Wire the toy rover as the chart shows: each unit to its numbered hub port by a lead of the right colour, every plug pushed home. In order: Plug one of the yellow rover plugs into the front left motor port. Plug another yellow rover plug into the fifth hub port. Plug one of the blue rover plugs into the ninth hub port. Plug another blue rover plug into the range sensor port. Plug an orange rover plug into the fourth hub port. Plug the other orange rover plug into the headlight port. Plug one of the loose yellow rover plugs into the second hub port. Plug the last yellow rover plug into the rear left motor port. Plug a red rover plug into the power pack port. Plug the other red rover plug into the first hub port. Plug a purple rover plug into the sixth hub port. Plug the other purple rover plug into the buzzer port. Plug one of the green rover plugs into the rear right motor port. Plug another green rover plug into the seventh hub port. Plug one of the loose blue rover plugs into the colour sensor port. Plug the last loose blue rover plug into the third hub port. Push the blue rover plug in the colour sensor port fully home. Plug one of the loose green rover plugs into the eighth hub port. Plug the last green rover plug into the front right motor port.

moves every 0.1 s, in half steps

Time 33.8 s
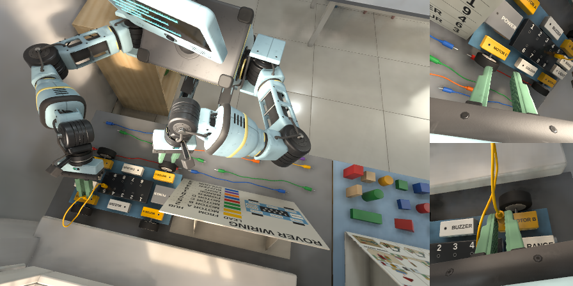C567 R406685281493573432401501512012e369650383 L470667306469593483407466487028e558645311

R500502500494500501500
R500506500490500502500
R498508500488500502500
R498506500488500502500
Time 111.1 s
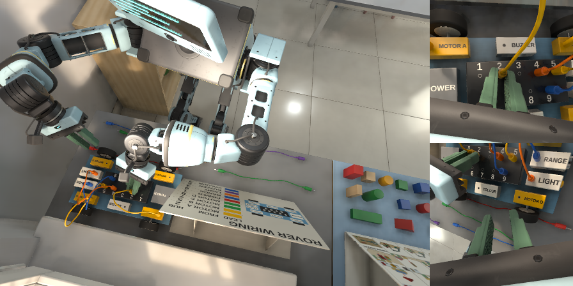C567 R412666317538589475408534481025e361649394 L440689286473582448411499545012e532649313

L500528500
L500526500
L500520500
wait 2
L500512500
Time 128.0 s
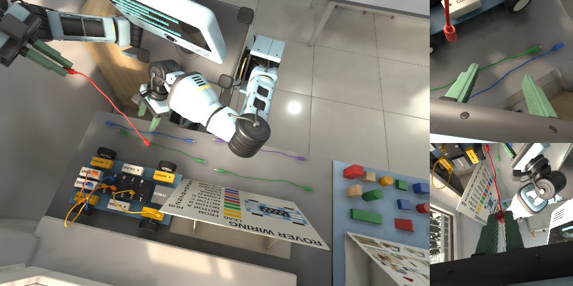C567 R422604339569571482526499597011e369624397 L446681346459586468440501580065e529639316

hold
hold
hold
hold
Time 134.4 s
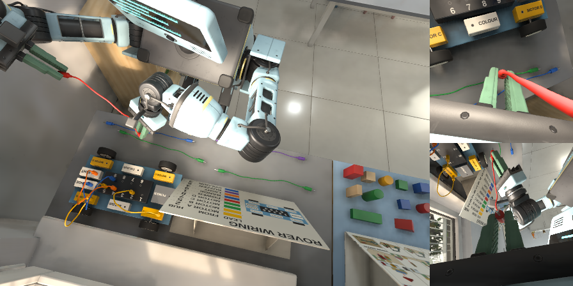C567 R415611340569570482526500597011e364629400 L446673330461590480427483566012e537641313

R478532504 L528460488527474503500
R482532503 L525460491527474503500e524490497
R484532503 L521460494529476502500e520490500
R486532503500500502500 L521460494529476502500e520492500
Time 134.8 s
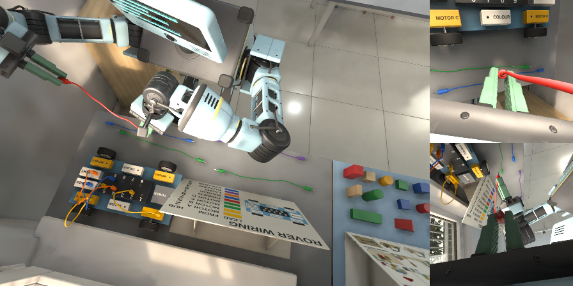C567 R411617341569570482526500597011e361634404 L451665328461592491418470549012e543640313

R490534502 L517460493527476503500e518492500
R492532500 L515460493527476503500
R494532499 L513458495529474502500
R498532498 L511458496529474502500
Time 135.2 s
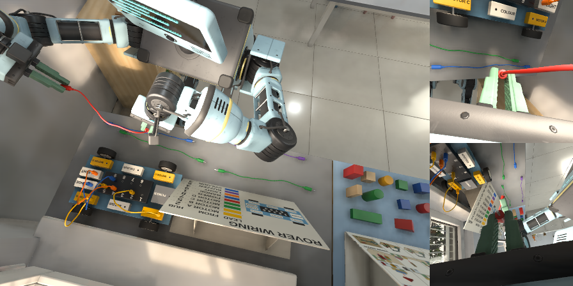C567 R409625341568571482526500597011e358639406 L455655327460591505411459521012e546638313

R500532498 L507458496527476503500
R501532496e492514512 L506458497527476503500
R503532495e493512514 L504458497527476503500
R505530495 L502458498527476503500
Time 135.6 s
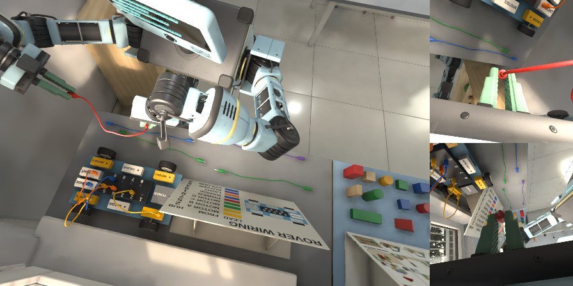C567 R409632341568571482526500597011e356642408 L457645326455588516411456495012e547636313

R505532495 L498458498529474504500
R509532494 L496458499529474504500
R511532494 L494456499527476503500
R513532491 L492456502527476503500
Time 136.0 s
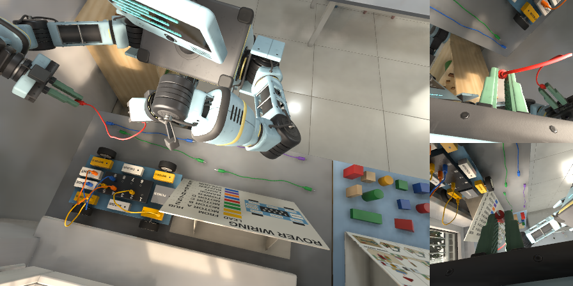C567 R411640339568571482526500597011e355645409 L456636326449582526415457468012e547635314

R517532491 L488456502527476503500
R519532492 L486456501527474505500
R521532492 L484458501529474504500e501482506
R520532490 L484458503529476502500e497482507
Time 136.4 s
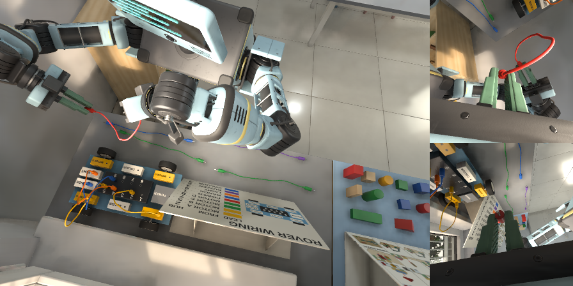C567 R415647337568571482526500597011e355648408 L453626327441574532425465444012e547632315

R524532487 L482456503527476503500
R528534486 L478456504527476505500
R530534486 L476456505527474505500
R532532486 L474456505527474503500
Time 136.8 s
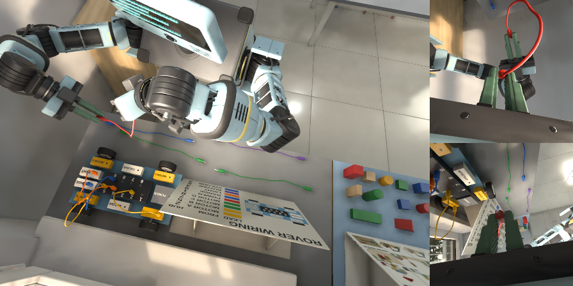C567 R421654335568571482526500597011e355651406 L449616328433565535438477425012e545629316

R536532485 L469456506527476503500
R541532482 L463456507527476505500
R545530481e509504476 L459458510527476505500
R544526483500500500540e510500478 L461464510525478503500
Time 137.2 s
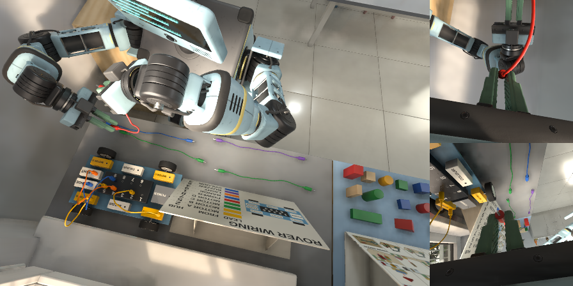C567 R429660331568571482525499597011e357653401 L442608329426557535452491413012e541625318

R530516488500500498540e507502484 L473476507515486501500
R515510493500500498540 L487486505506492501500
R506504497498500500533 L494494501
hold
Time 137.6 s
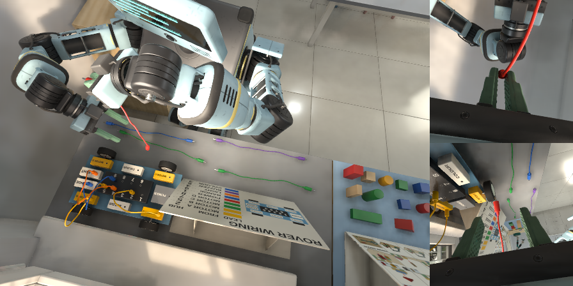C567 R435664329569571482525500597061e358653399 L437603330422553533461500408012e539623320

R500500500500500500500
hold
hold
hold
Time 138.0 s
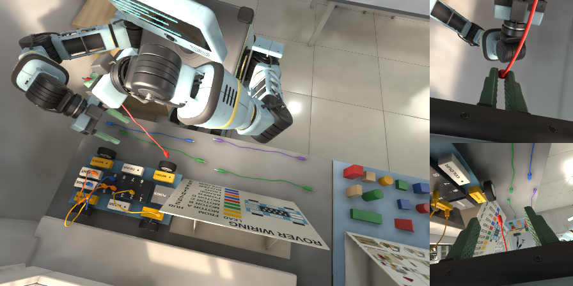C567 R435664329568571482525500597065e358653399 L437603330422553533461500408012e538623320

hold
hold
hold
R496498501
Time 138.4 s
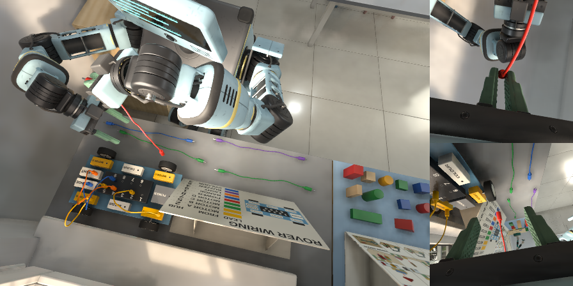C567 R435664329569571482525500597065e358653399 L437603330422553533461500408012e539623320

R481490506
R465480511
R460480514497494505500
R466486513492488510500
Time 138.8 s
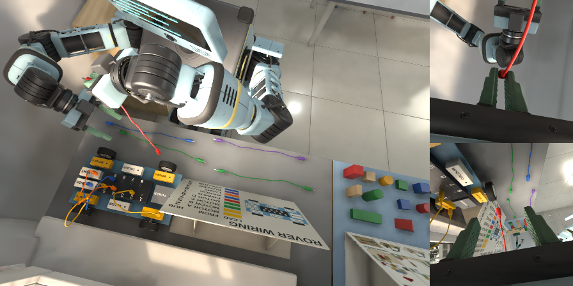C567 R428661331568571483524501597065e357652402 L437603330422553533461500408012e539623320

R488498511489480514500
R508510509485476519500
R516514509484474522500
R516514509484472522500
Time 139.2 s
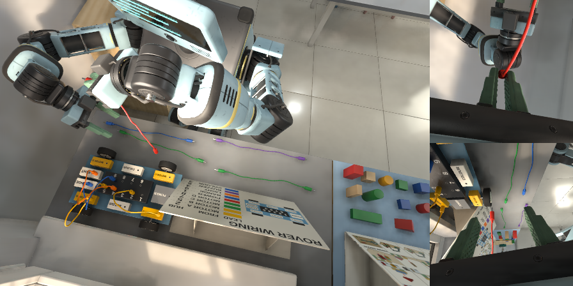C567 R428662333561578486506514599065e358651400 L437603330422553533461500408012e539623320

R516516507484472522500 L500500500
R518516507484474522500e509484486
R516516507484474522500
R516514507484474522500
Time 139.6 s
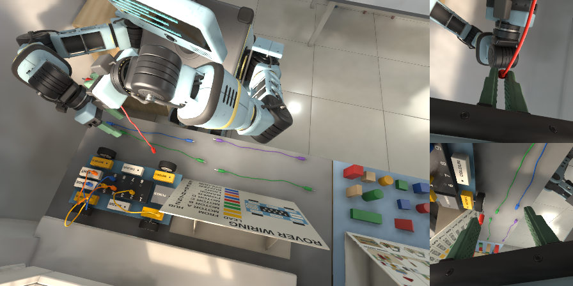C567 R431665334551585487485524596065e360649397 L437603330422553533461500408012e538623320

R516514507486472521500
R515514505485472519500
R517514505483474520500
R515514505484474522500
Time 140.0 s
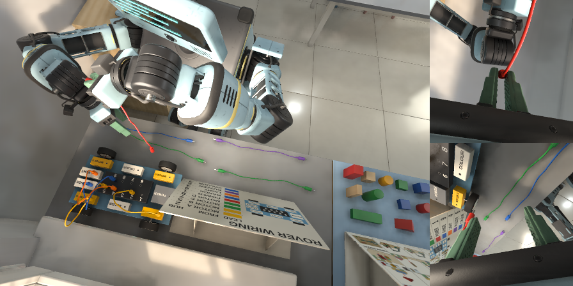C567 R435668336539591485459532585065e362648393 L437603330422553533461500408012e538623320

R516514507484474522500
R518514507483474520500
R517512505483474520500
R517512505484472522500
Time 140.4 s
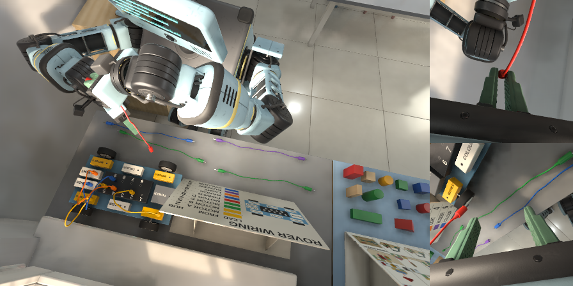C567 R438671337529594481440534573065e364646390 L437603330422553533461500408012e538623320

R517514505484472522500
R517514503484474522500
R515512503483474520500
R515512505485474519500e512486489
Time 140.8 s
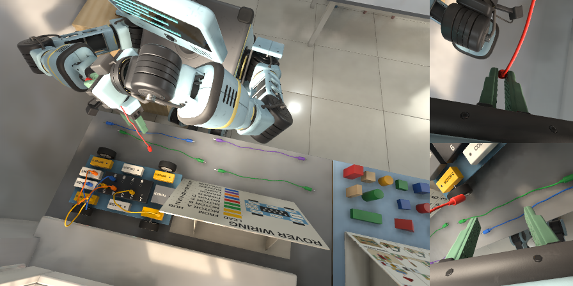C567 R442674338517595473419530551065e367645387 L437603330422553533461500408012e538623320

R517512505486474521500
R517512505484472522500
R517512503483472520500
R515512503483474520500
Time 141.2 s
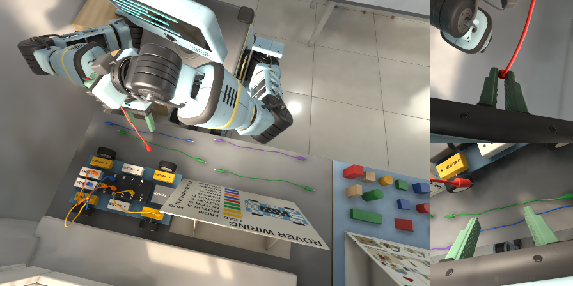C567 R446677339509593464407521529065e370642384 L437603330422553533461500408012e539623320

R517512505484474522500
R519512504484474522500
R519510502483474520500
R517510503485474519500
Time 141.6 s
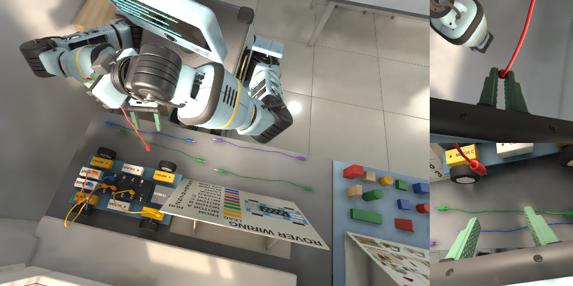C567 R450679339503588453401508508065e373641380 L437603330422553533461500408012e539623320

R511506504489480514500
R507502503493488507500
R504502501496496503500
R502502500
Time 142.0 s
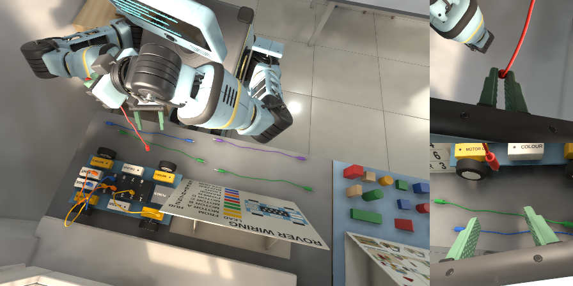C567 R452680340502586448400500498065e375640379 L437603330422553533461500408012e539623320

hold
hold
hold
hold
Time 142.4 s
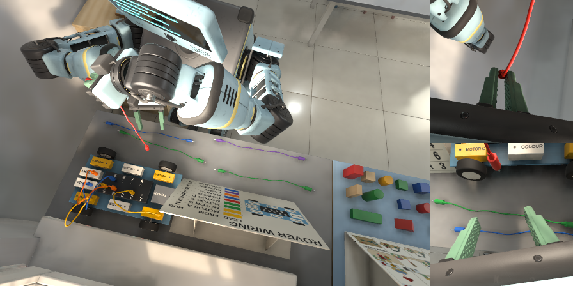C567 R452680340502585448400500498065e375640379 L437603330422553533461500408012e539623320

hold
hold
hold
hold
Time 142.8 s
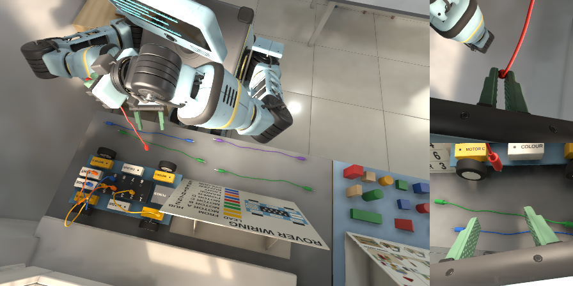C567 R452680340502586448400501498065e375640379 L437603330422553533461500408012e539623320

hold
R497498486501500504470
R496494468502500510500
R494490446503500514500e521486484
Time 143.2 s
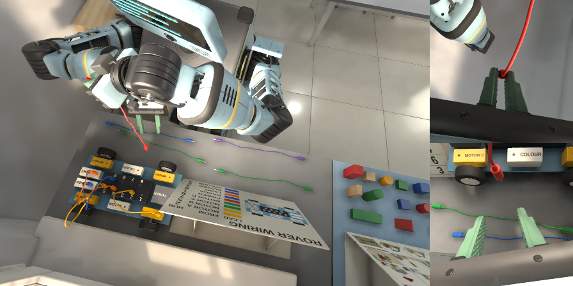C567 R451680335498586449400496498039e377640378 L437603330422553533461500408012e539623320

R491490434503500516500e525486481
R492492436502500512500e525492481
R495494446502500508500e523494483
R499498464
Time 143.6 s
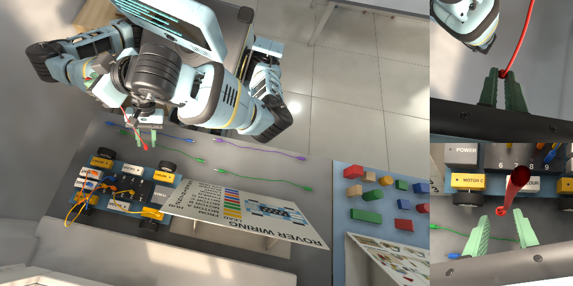C567 R450678323491587451401488497035e382638374 L437603330422553533461500408012e539623320

R500498480 L500502500502500500500
R500498492
hold
R500500500
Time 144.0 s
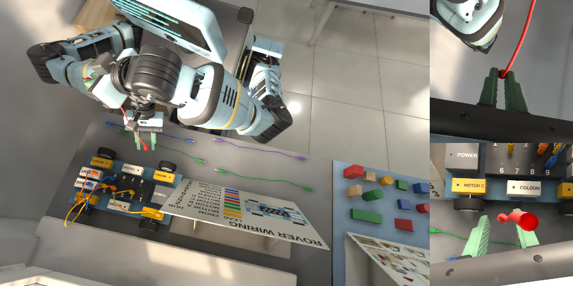C567 R450678320491586451401488497035e383638373 L437603331422553534461501408012e538623320

R500500500500500500464
hold
R500500500
hold
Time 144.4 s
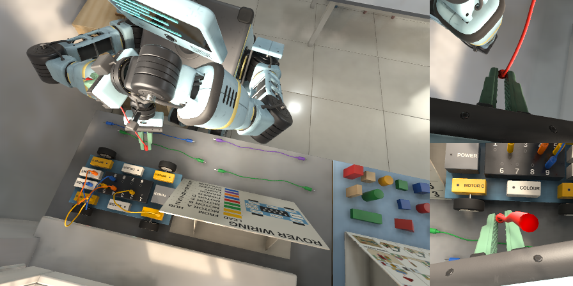C567 R450678320491587451401488497012e383638373 L437603330422553534461501408012e538623320

hold
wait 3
R501494494500492500500 L518504490494504499500
R503488483500484498500 L541512480489508496500
R505480473502476498500 L567520466482514493500e539502492
